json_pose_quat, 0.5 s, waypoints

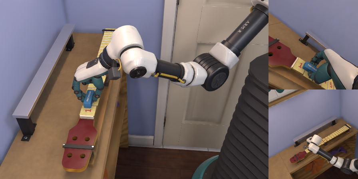R 626 -305 63, 7 -4 -100, 82 -57 8, 17, tips 16 30 124, 24 62 125, 6 62 125, -10 43 56, -22 42 51. Base. Camera 800 279 617, -37 -65 -66, -87 50 0
{"arm": {"position": [0.626, -0.305, 0.063], "rotation": [0.034, 0.885, 0.465, 0.020], "gripper": 0.017, "thumb": [0.016, 0.030, 0.124], "index": [0.024, 0.062, 0.125], "middle": [0.006, 0.062, 0.125], "ring": [-0.010, 0.043, 0.056], "little": [-0.022, 0.042, 0.051]}, "base": [0.000, 0.000, 0.000]}

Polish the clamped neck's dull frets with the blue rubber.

{"arm": {"position": [0.608, -0.294, 0.062], "rotation": [0.033, 0.885, 0.464, 0.020], "gripper": 0.002, "thumb": [0.017, 0.049, 0.117], "index": [0.022, 0.052, 0.122], "middle": [0.005, 0.053, 0.121], "little": [-0.022, 0.042, 0.050]}}
